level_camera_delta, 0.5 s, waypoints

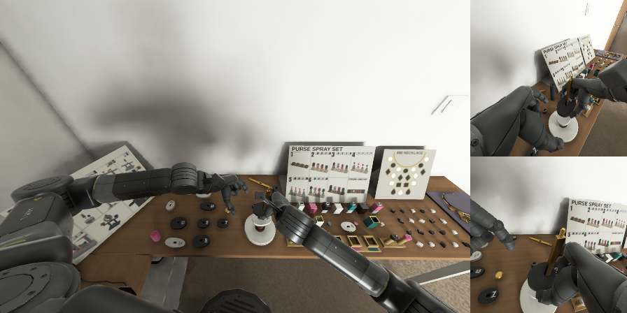R 112 548 318, -38 90 22, 50 0 87, 41, tips 14 9 124, 15 85 125, 6 45 63, -10 43 55, -22 42 50. L 18 480 308, 48 84 -27, -49 0 -87, 54, tips 15 0 124, 15 -93 125, 6 -44 74, -10 -41 66, -21 -39 60. Base. Head 15 42. Camera 1495, 0 66 75, 100 0 0

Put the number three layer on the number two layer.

R500569500500500500485t502521498i502479498m500500500r500500500l500500500 L500500500500500500501t500500500m500500500l500500500 B500500500 E501500
